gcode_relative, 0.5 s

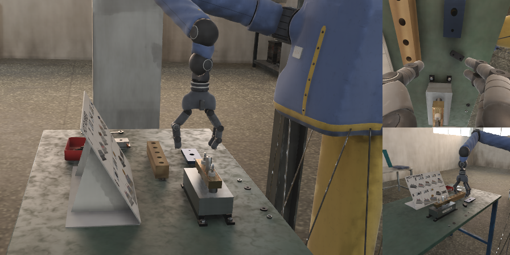R 565 13 113, -1 1 -100, -98 20 1, 95, tips 0 -64 177, 15 53 178, -15 55 178. Base. Camera 1184 1355 604, -39 -88 -29, -92 39 5

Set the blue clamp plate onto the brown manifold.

G91 G1 X-32.2 Y-102.3 Z-33.4 A-0.1 B-0.8 C0.0 S71.3
M100 (thumb) 0.0 11.2 0.0
M100 (index) 0.0 -4.2 0.0
M100 (middle) 0.0 -5.9 0.0
